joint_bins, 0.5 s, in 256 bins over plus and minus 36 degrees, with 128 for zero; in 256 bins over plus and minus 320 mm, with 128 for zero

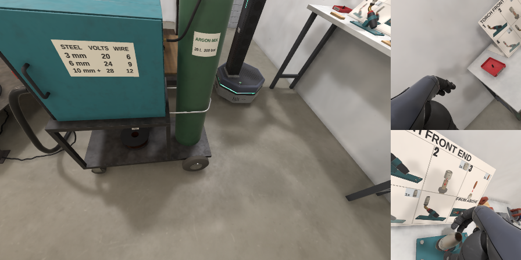R joints -8 46 24 91 -28 -95 6, 573 -322 1059, 0 0 -100, 83 -55 0, 43, tips 15 18 124, 24 76 126, 6 76 125, -10 40 66, -22 39 60. L joints -44 92 51 113 -69 -115 -64, 440 203 1231, 0 0 -100, -99 17 0, 96, tips 15 12 123, 21 -106 124, 4 -106 125, -13 -107 122, -28 -104 102. Torso joints 655. Base. Camera -824 -1504 1193, 17 60 -78, 98 -13 12

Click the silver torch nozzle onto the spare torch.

127 127 128 128 128 129 129 68 128 130 128 128 125 128 128 126 128 128 128 128 128 128 128 128 128 128 128 128 128 128 255 128 128 128 128 128 128 128 128 128 128 128 128 128 128 128 128 128 128 128
